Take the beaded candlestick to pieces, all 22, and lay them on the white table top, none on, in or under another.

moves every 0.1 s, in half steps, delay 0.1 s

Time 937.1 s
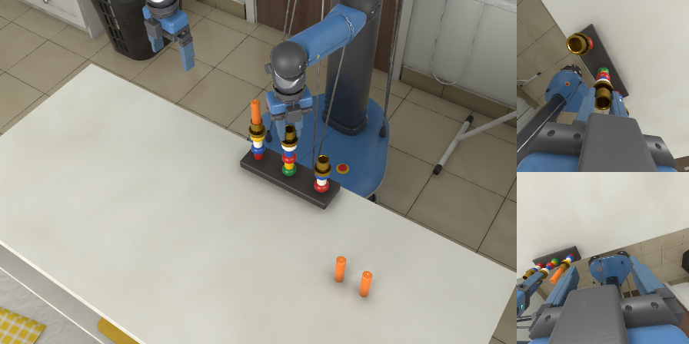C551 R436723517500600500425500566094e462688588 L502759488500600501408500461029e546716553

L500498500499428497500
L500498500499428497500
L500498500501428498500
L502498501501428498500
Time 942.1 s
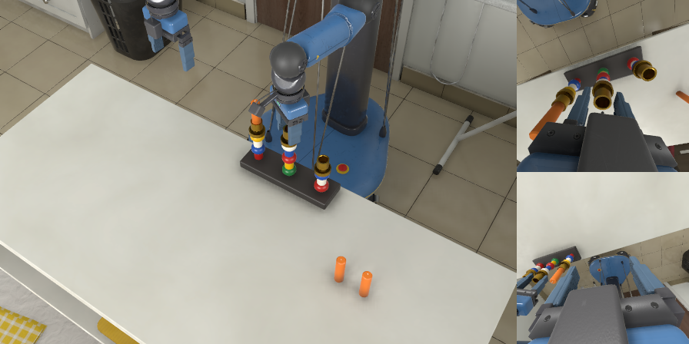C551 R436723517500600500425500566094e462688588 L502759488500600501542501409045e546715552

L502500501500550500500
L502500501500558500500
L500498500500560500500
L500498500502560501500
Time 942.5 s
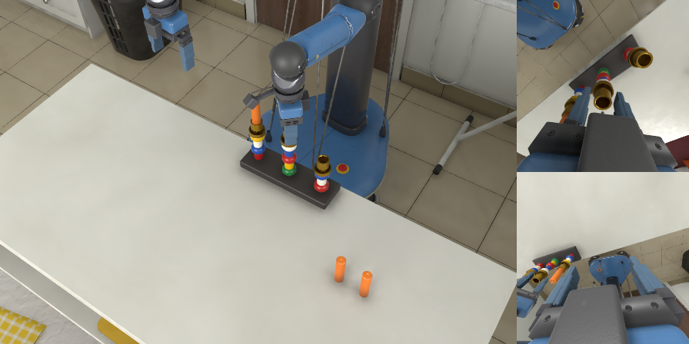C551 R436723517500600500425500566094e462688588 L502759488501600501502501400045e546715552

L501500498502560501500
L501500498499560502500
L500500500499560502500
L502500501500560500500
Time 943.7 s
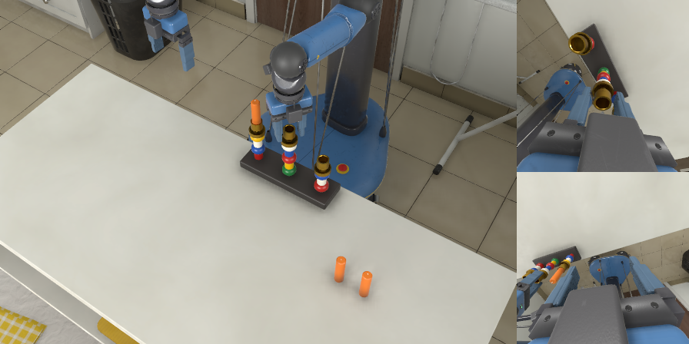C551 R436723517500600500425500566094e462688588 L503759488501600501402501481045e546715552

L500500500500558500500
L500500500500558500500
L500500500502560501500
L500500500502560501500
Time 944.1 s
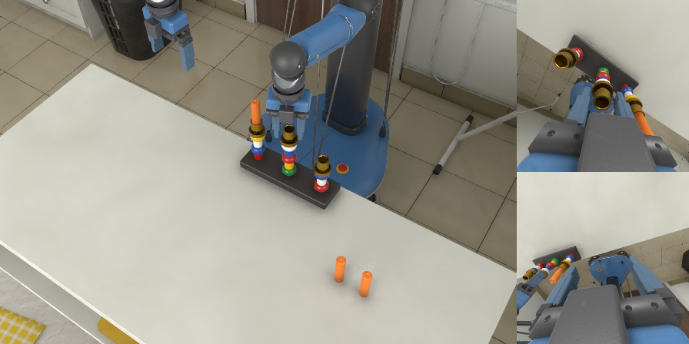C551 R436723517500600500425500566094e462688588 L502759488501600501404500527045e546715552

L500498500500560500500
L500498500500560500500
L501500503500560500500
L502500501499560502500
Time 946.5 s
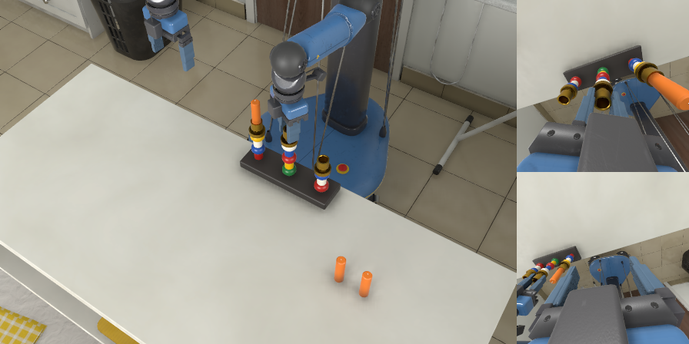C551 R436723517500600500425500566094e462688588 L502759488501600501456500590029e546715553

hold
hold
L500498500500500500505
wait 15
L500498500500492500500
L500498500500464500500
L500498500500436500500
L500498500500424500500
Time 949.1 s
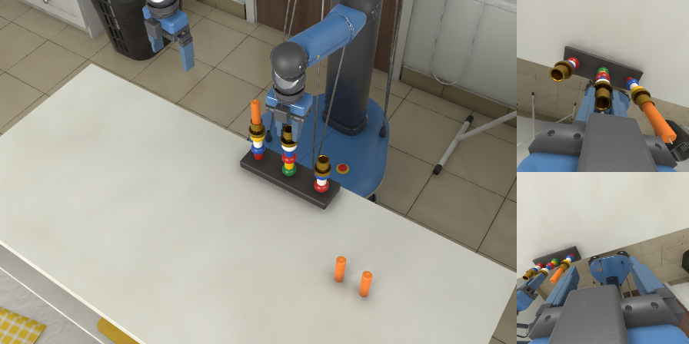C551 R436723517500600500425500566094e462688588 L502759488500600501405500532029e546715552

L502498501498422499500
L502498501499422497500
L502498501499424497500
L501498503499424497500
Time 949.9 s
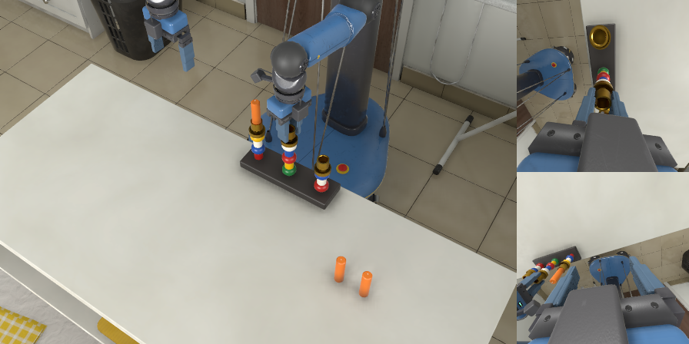C551 R436723516500600500425500566094e462688588 L503759488500600501436501423029e546716553

L502498501501424498500
L501498503501422498500
L501498503501422498500
L501498503501424498500
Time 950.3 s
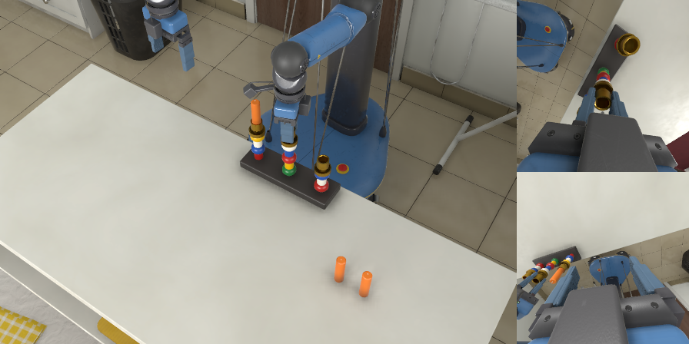C551 R436723516500600500425500566094e462688588 L503759488500600501490501400029e546716553

L501498503501424498500
L501498503501430498500
L502498501501458498500
hold
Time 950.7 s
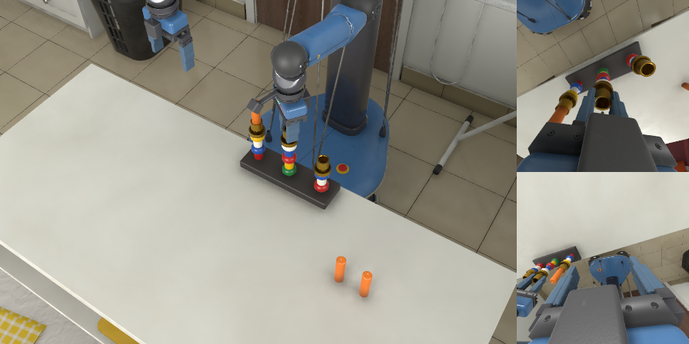C551 R436723516500600500425500566094e462688588 L502759488500600501542501409029e546716553

hold
L502498501500500500500
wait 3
L500496500
hold
L502498501
hold
hold
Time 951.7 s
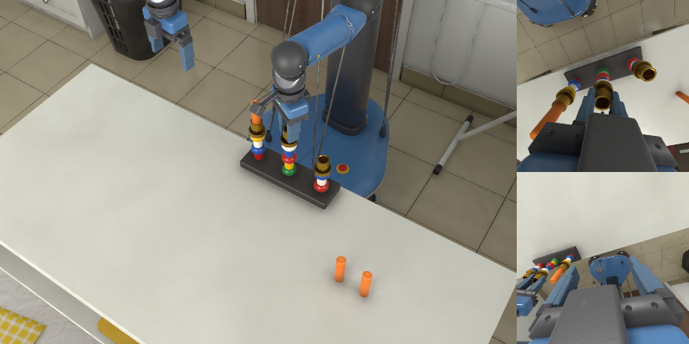C551 R436723517500600500425500566094e462688588 L502759488500600501544501410029e546716553

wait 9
L500500500
hold
hold
hold
hold
L500500500500500500516
hold
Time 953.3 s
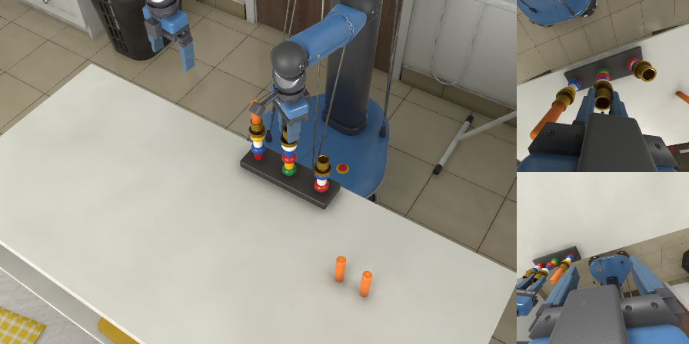C551 R436723517500600500425500566094e462688588 L502759488500600501544501410029e546716553

hold
hold
hold
hold
hold
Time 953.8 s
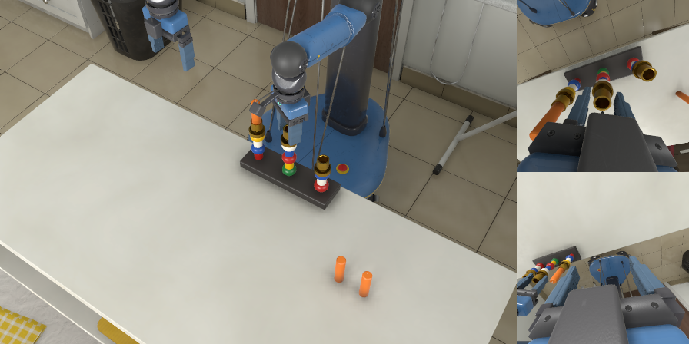C551 R436723517500600500425500566094e462688588 L502759488500600501544501410045e546716553

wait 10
L500498500
hold
hold
L502498501
hold
hold
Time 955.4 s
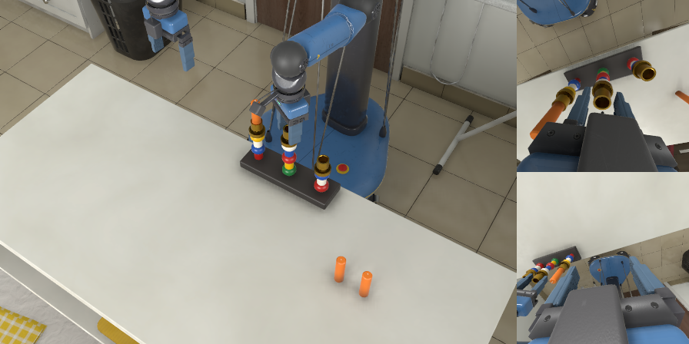C551 R436723517500600500425500566094e462688588 L503759488500600501544501410045e546716553

L500500500
L500500500500504500500
L500500500500526500500
L500498500500548500500
L499498502500558500500
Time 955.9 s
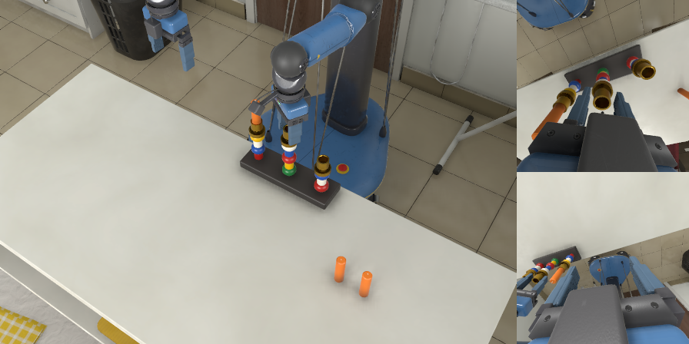C551 R436723517500600500425500566094e462688588 L503759488500600501531501405045e546715552

L499500502500560500500
L502500501502560501500
L502498501502560501500
L500498500499560502500
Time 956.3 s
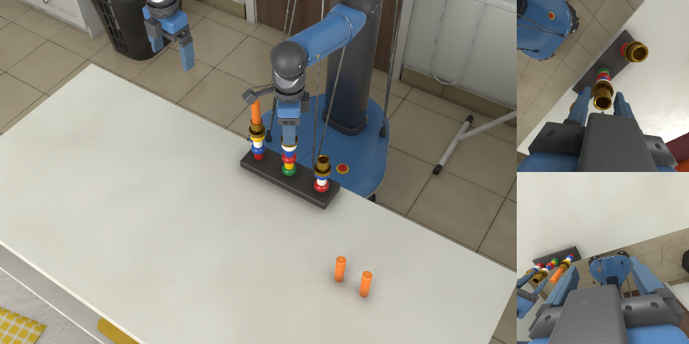C551 R436723517500600500425500566094e462688588 L503759488500600501485501401045e546715552

L499500502499560502500
L499500502500560500500
L500500500500560500500
L500500500500558500500
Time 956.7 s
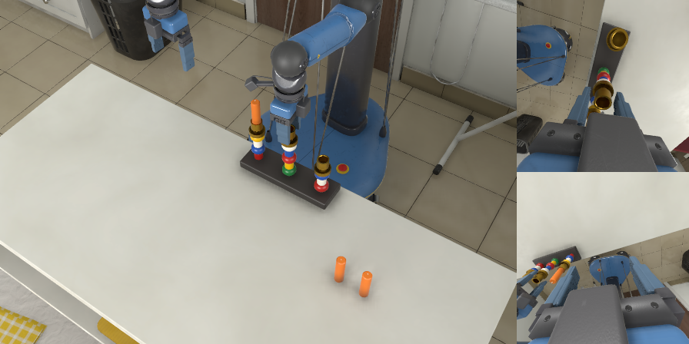C551 R436723517500600500425500566094e462688588 L502759488500600501442501418045e546716553

L500500500502558501500
L500498500502560501500
L500498500500560500500
L500498500500560500500
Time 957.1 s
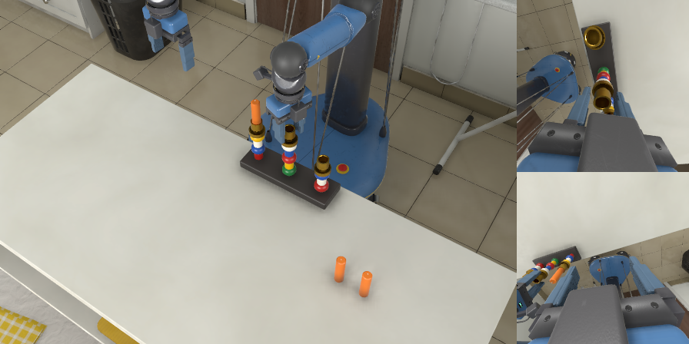C551 R436723517500600500425500566094e462688588 L503759488500600502412501453045e546715552

L500500500500560500500
L500500500500560500500
L502498501500560500500
L502498501501558503500
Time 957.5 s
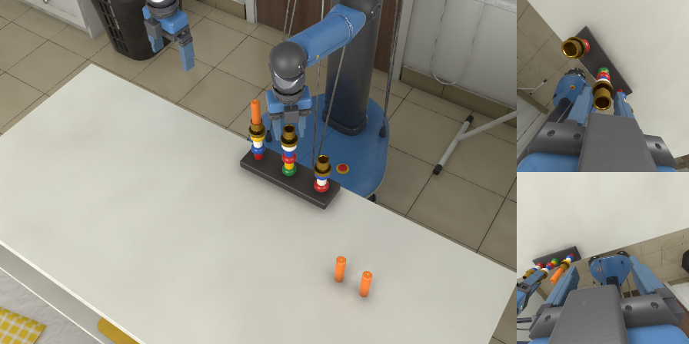C551 R436723517500600500425500566094e462688588 L502759488501600501400501498045e546715552

L502500501501558503500
L500500500500560500500
L500500500500560500500
L499498502500560500500
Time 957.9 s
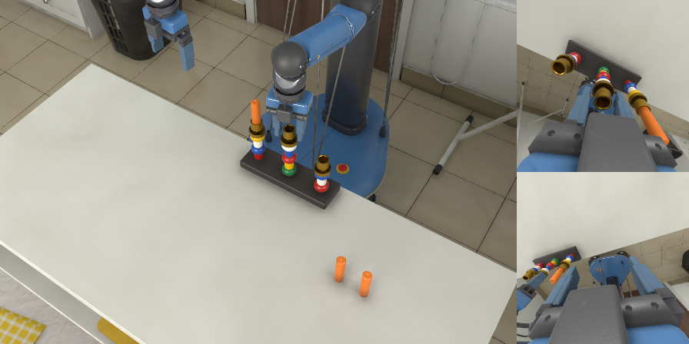C551 R436723517500600500425500566094e462688588 L503759488501600501409500542045e546715552

L499498502500560500500
L500500500500560500500
L500500500500560500500
L500498500500554500500
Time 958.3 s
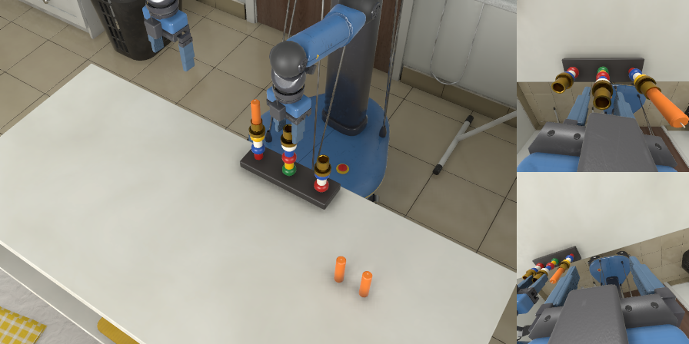C551 R436723517500600500425500566094e462688588 L502759488501600501438500579045e546715552

L500498500500532500500
hold
L502500501500502500500
hold
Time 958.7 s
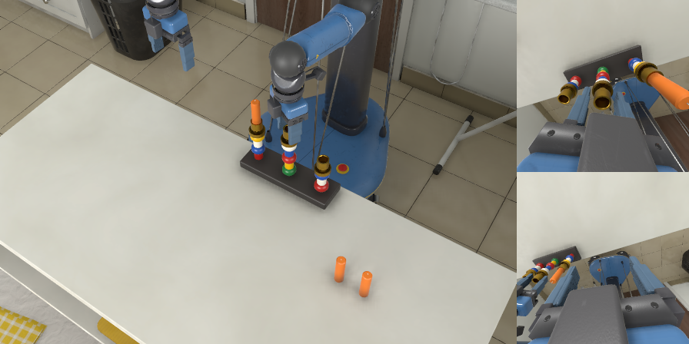C551 R436723517500600500425500566094e462688588 L502759488501600501456500590045e546715552

hold
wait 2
L500500500500500500495
hold
hold
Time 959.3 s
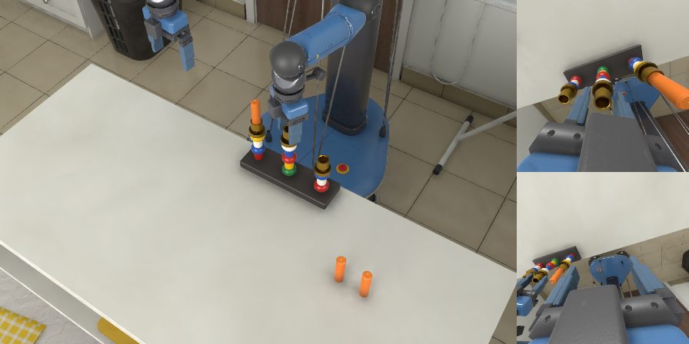C551 R436723517500600500425500566094e462688588 L503759488501600501456500590040e546715552

L500498500500500500495
hold
L500500500500500500495
hold
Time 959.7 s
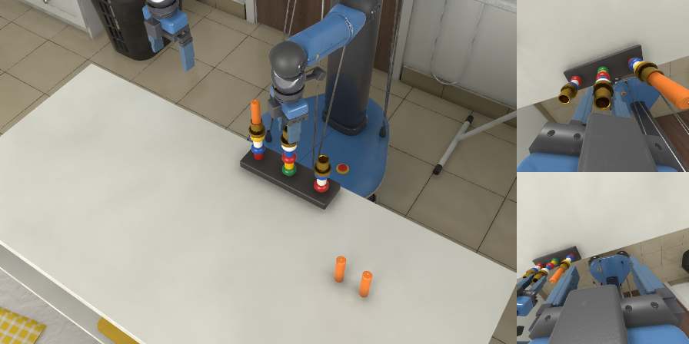C551 R436723517500600500425500566094e462688588 L503759488501600501456499590030e546715552

L500498500500500500495
hold
L500498500500500500495
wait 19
L502498501500482500500
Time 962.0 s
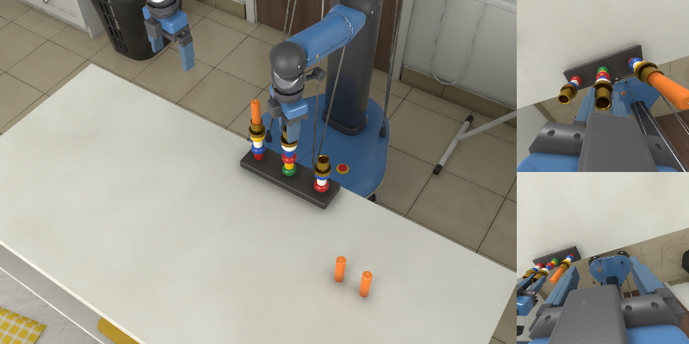C551 R436723517500600500425500566094e462688588 L503759488501600501456499590029e546715552

L502498501500450500500
L500498500500428500500
L500498500498422499500
L500498500498424499500
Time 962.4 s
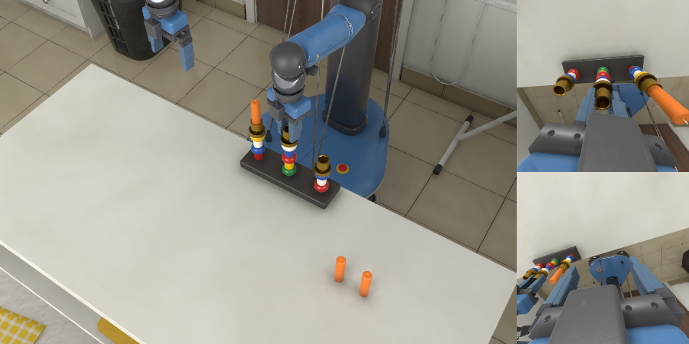C551 R436723517500600500425500566094e462688588 L503759488501600501424500565029e546715552

L502498501498424499500
L502498501498422499500
L502498501499422497500
L500498500499424497500
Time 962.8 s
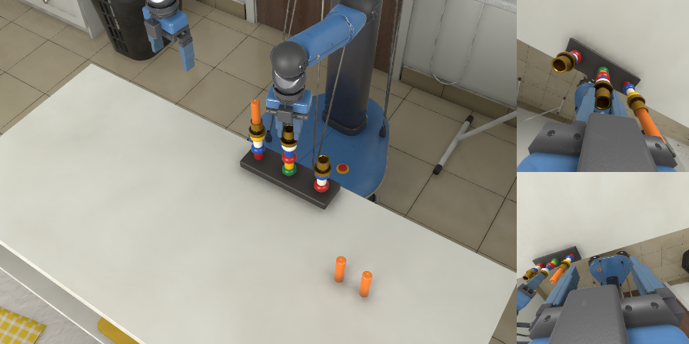C551 R436723516500600500425500566094e462688588 L503759488500600501401500511029e546715552

L500498500499424497500
L500498500500422500500
L502498501500422500500
L502498501499424497500
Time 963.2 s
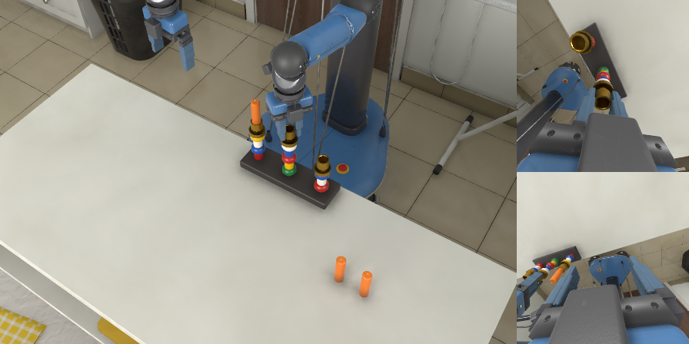C551 R436723517500600500425500566094e462688588 L503759488500600501412500453029e546715552

L502498501499424497500
L502498501501422498500
L502498501501422498500
L502498501501424498500
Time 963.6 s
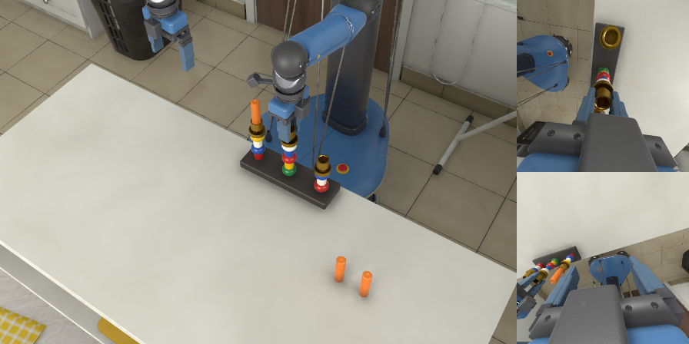C551 R436723517500600500425500566094e462688588 L502759488500600501453501412029e546716553

L500498500501424498500
L500498500501422498500
L500498500501422498500
L502498501501424498500
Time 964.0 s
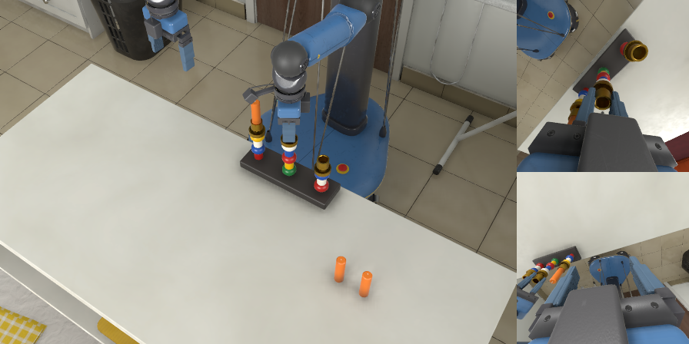C551 R436723517500600500425500566094e462688588 L502759488500600501511501401029e546716553

L502498501501442498500
L502498501500472500500
hold
hold
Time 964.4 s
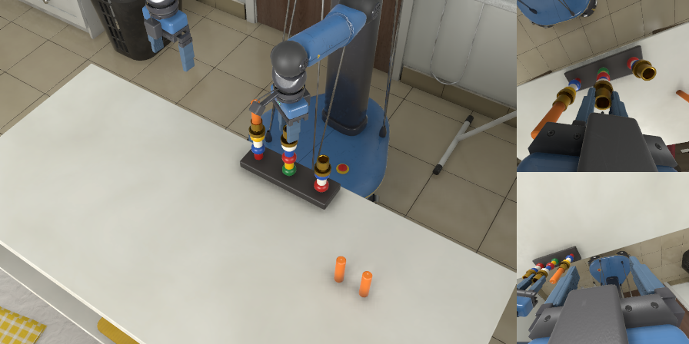C551 R436723517500600500425500566094e462688588 L502759488500600501544501410029e546716553

hold
hold
hold
L502496501
hold
L502498501
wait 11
L502500501
hold
hold
L500500500
hold
hold
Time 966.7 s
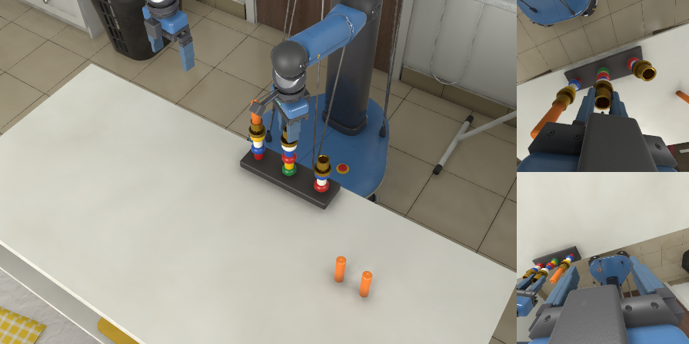C551 R436723517500600500425500566094e462688588 L502759488500600501544501410029e546716553

L500500500500500500516
hold
hold
hold
hold
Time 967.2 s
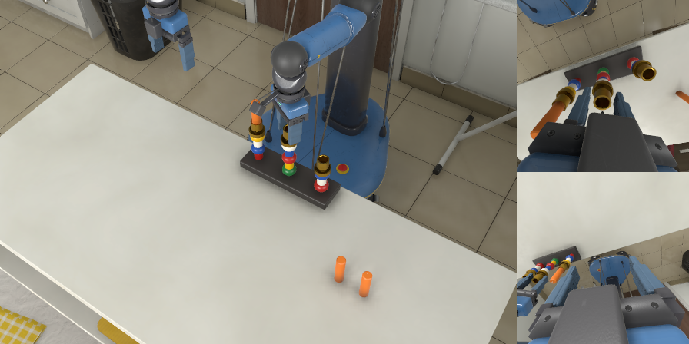C551 R436723517500600500425500566094e462688588 L502759488500600501544501410045e546716553

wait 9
L502498501500510500500
L502498501500534500500
L500500500500552500500
L499500502500558500500
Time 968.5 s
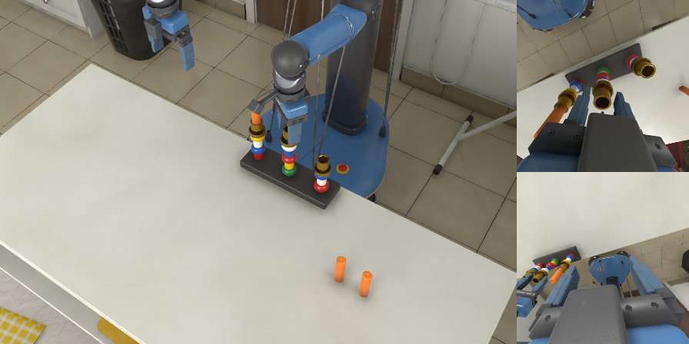C551 R436723517500600500425500566094e462688588 L502759488500600501522501403045e546716553

L499500502500560500500
L502500501502560501500
L502498501502560501500
L500498500499560502500
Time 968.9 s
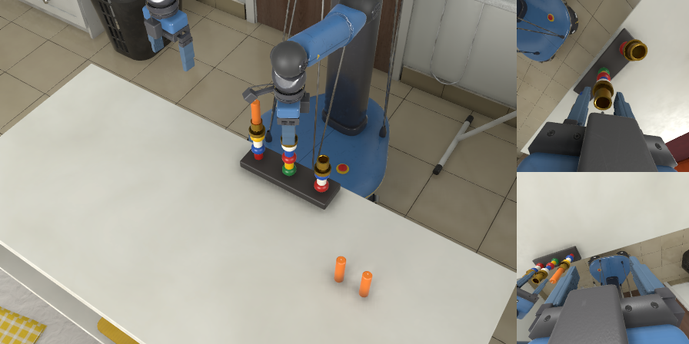C551 R436723517500600500425500566094e462688588 L503759488500600502482502402045e546715552

L500498500499560502500
L499500502500560500500
L500500500500558500500
L500500500500560500500
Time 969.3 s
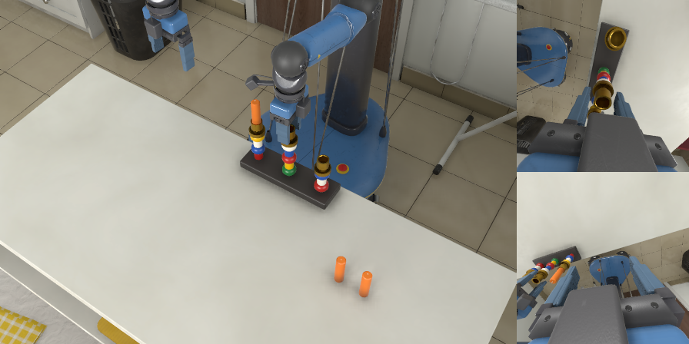C551 R436723517500600500425500566094e462688588 L502759488500600501440501420045e546715552

L500498500500560500500
L500498500502560501500
L500500500502560501500
L500500500500560500500
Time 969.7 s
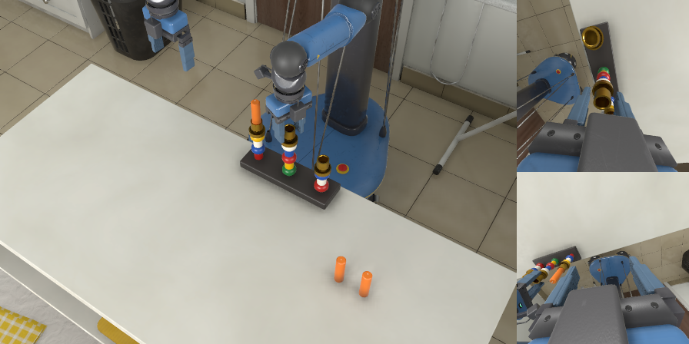C551 R436723517500600500425500566094e462688588 L502759488500600502410501456045e546715552

L500498500500558500500
L499498502500558500500
L499500502500560500500
L502500501500560500500
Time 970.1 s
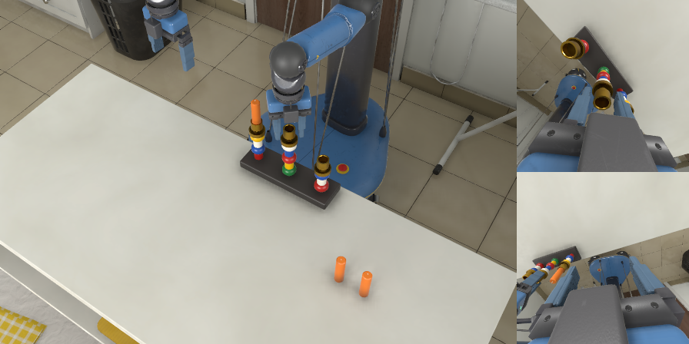C551 R436723517500600500425500566094e462688588 L502759488501600502400501500045e546715552

L503498499501560503500
L501498498502560501500
L500500500500560500500
L499500502500560500500
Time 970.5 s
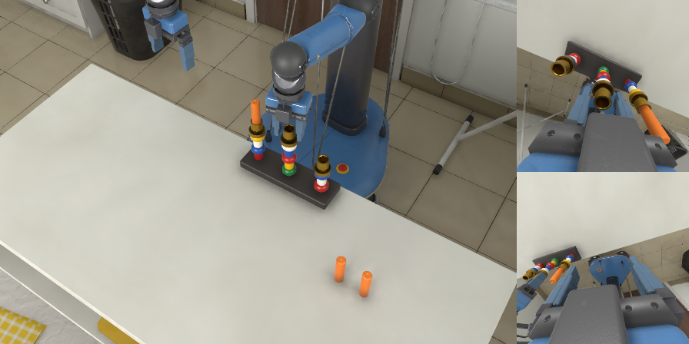C551 R436723517500600500425500566094e462688588 L502759488501600502411500546045e546715552

L499500502500560500500
L500498500499560502500
L502498501499560502500
L502500501500550500500
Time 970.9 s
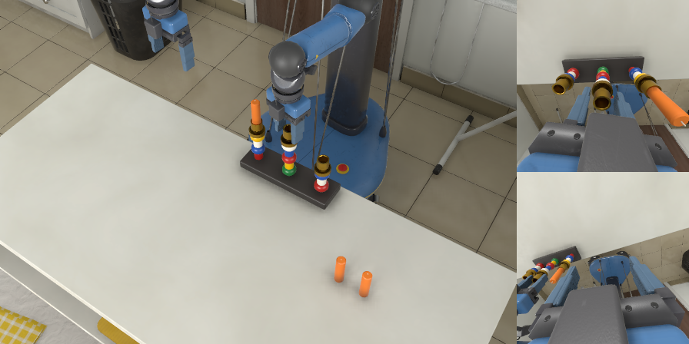C551 R436723517500600500425500566094e462688588 L502759488501600501441500581045e546715552

L500500500500526500500
L501500498500506500500
hold
hold
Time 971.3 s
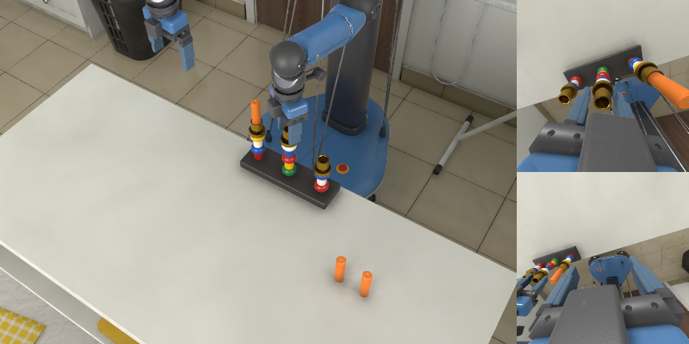C551 R436723517500600500425500566094e462688588 L503759488501600501456500590045e546715552

L499498502
hold
hold
L500500500500500500495
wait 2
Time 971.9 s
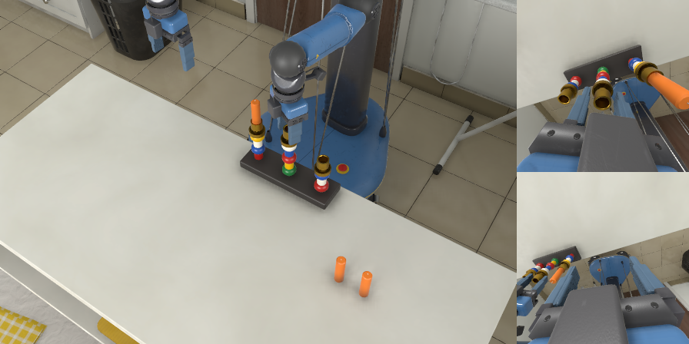C551 R436723517500600500425500566094e462688588 L502759488501600501456500590045e546715552

hold
L500498500500500500505
L502498501500500500505
L502500501500500500505
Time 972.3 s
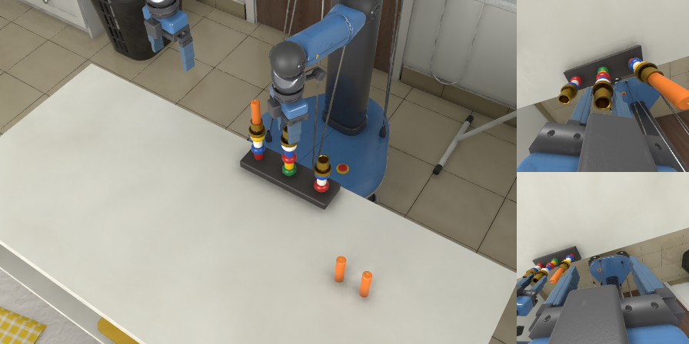C551 R436723517500600500425500566094e462688588 L503759488501600501456500590035e546715552

L500500500500500500505
L499500502500500500505
L500500500500500500505
hold
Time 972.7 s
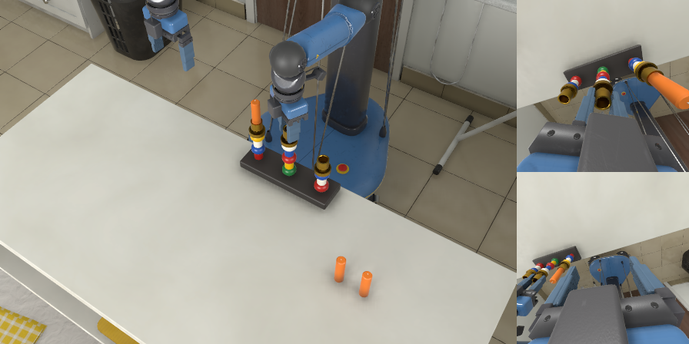C551 R436723517500600500425500566094e462688588 L503759488501600501456500590029e546715552

L500500500500500500505
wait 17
L500500500500488500500
L500500500500456500500
L500498500500432500500
L500498500500424500500
